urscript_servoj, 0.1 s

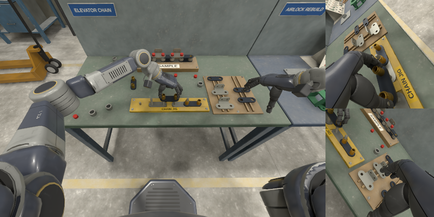R joints 85 68 -60 104 83 -87 -14, 432 -369 1042, 0 0 -100, 90 43 0, 96, tips 15 -12 123, 21 106 124, 4 106 125, -13 107 122, -28 104 102. L joints 18 78 -84 65 104 -62 -48, 539 -33 937, 0 -3 -100, -5 100 -3, 74, tips 14 -4 126, 24 -92 127, 5 -93 126, -10 -43 56, -22 -42 51. Torso joints 582. Base. Head 0 54. Camera 107 -2 1433, 58 0 -81, 0 -100 0
servoj([1.4780, 1.1928, -1.0440, 1.8151, 1.4524, -1.5167, -0.2518]) # right
rq_move(0) # right
set_thumb([0.015, -0.012, 0.123]) # right
set_index([0.021, 0.106, 0.124]) # right
set_middle([0.004, 0.106, 0.125]) # right
set_ring([-0.013, 0.107, 0.122]) # right
set_little([-0.028, 0.104, 0.102]) # right
servoj([0.3083, 1.3530, -1.4581, 1.1289, 1.8069, -1.0887, -0.8327]) # left
rq_move(59) # left
set_thumb([0.014, -0.004, 0.126]) # left
set_index([0.024, -0.092, 0.127]) # left
set_middle([0.005, -0.093, 0.126]) # left
set_ring([-0.010, -0.043, 0.056]) # left
set_little([-0.022, -0.042, 0.051]) # left
set_torso([0.582])
set_base([0.000, 0.000, 0.0000])
set_head([-0.0003, 0.9484])

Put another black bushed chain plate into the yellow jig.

servoj([0.3093, 1.3413, -1.4611, 1.1300, 1.7991, -1.0818, -0.8364]) # left
rq_move(99) # left
set_thumb([0.016, -0.043, 0.121]) # left
set_index([0.018, -0.072, 0.127]) # left
set_middle([0.009, -0.072, 0.124]) # left
set_ring([-0.010, -0.044, 0.056]) # left
set_little([-0.021, -0.042, 0.051]) # left
set_base([0.000, 0.000, 0.0003])
